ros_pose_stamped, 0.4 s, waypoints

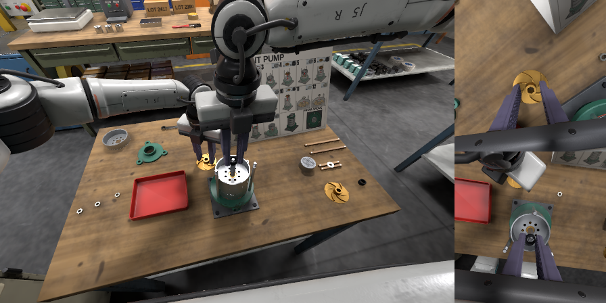R 387 -53 183, 0 0 -100, 9 -100 0, 19. L 521 20 21, 0 1 -100, -42 -91 -1, 36. Base. Head -7 50. Camera 146 -9 503, 63 -8 -77, -12 -99 0
right_pose: {position: {x: 0.3872, y: -0.0529, z: 0.1829}, orientation: {x: -0.999, y: -0.047, z: -0.001, w: 0.000}}
right_gripper: {position: 0.0194}
left_pose: {position: {x: 0.5206, y: 0.0202, z: 0.0210}, orientation: {x: -0.977, y: 0.213, z: -0.002, w: 0.004}}
left_gripper: {position: 0.0364}
base: {forward: 0.0000, left: 0.0000, turn_left: 0.000}
head: {pan: -0.122, tilt: 0.880}

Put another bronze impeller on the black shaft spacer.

right_pose: {position: {x: 0.3880, y: -0.0535, z: 0.1779}, orientation: {x: -0.999, y: -0.046, z: -0.002, w: 0.000}}
right_gripper: {position: 0.0177}
